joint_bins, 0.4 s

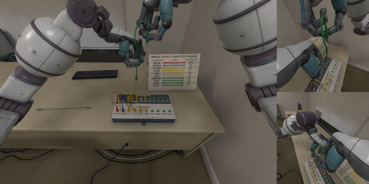R joints 100 34 -34 116 87 -94 38, 613 -32 504, -19 29 -94, 76 65 5, 0, tips 24 43 132, 27 69 135, 9 55 79. L joints 93 37 -42 116 85 -84 32, 623 6 390, -26 -28 -93, -71 70 -1, 0, tips 24 -49 134, 28 -65 136, 9 -56 79. Torso joints 414. Base. Head 0 45. Camera 225 0 628, 71 0 -71, 0 -100 0

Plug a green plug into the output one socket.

128 128 128 128 128 128 128 0 128 128 128 128 128 128 128 128 128 128 128 128 128 128 128 128 0 127 132 128 127 123 129 128 129 130 128 128 128 128 128 128
